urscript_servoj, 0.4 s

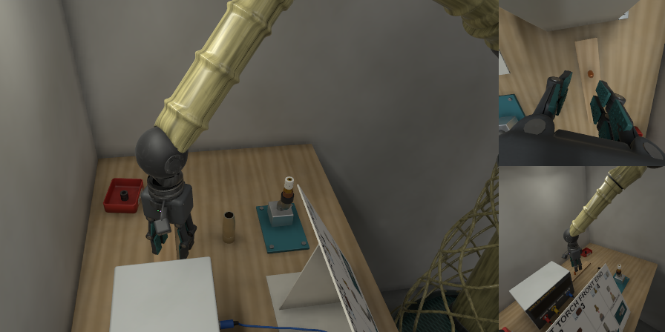R joints 122 20 7 80 -24 -44 -36, 859 -377 105, -1 0 -100, 66 -75 -1, 45. Torso joints 749. Base. Camera 1077 176 785, -45 -63 -63, -83 56 4
servoj([2.1219, 0.3443, 0.1269, 1.4014, -0.4269, -0.7652, -0.6263])
rq_move(152)
set_torso([0.749])
set_base([0.000, 0.000, 0.0000])

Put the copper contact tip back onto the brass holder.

servoj([2.0757, 0.3500, 0.1564, 1.3332, -0.4436, -0.7777, -0.6985])
set_base([0.000, 0.000, -0.0001])
